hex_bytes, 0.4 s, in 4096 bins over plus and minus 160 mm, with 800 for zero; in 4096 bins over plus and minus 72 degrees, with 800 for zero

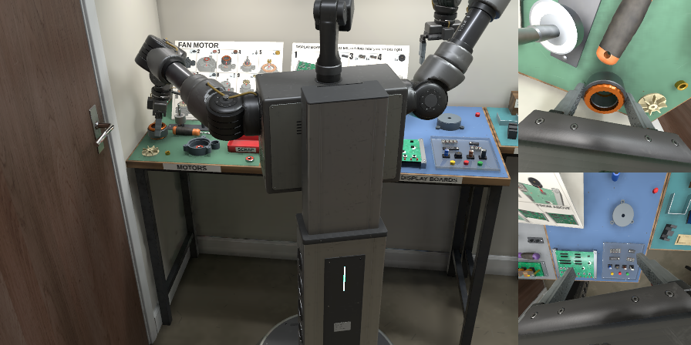R 558 680 1810, 0 100 0, 99 0 11, 110. L -407 925 1888, -21 98 -3, 10 -1 -99, 72. Base. Camera 962, -2 51 86, 100 4 0

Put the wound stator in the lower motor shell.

800800800800800800000804B636867F87FE7ED756800800800
